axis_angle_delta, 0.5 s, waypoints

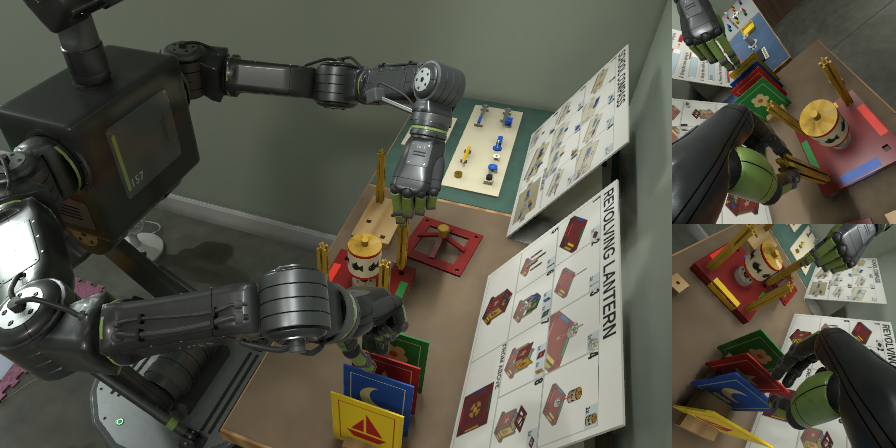R 615 -235 951, 31 0 -95, 0 100 0, 14, tips 14 32 124, 23 62 125, 6 61 125, -10 40 66, -21 39 59. L 571 55 942, 1 0 -100, -1 100 0, 3, tips 15 -33 124, 16 -58 125, 6 -45 63, -10 -42 56, -22 -42 51. Base. Camera 747 -643 1540, -30 70 -65, 92 38 -2

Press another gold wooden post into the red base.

right position: 0.0 0.0 0.1; gripper: 1.4; thumb: 0.0 0.0 0.0; index: 0.0 0.0 0.0; middle: 0.0 0.0 0.0; ring: 0.0 0.1 -0.1; little: 0.0 0.0 0.0
left position: 0.1 -0.2 -0.2; rotation: -0.16 0.99 -0.04 0.7; gripper: 0.0; thumb: 0.2 -1.1 -0.3; index: 0.2 1.0 -0.4; middle: 0.0 0.0 0.0; ring: 0.0 0.0 0.0; little: 0.1 0.1 0.0
base: 0.0 0.0 0.1
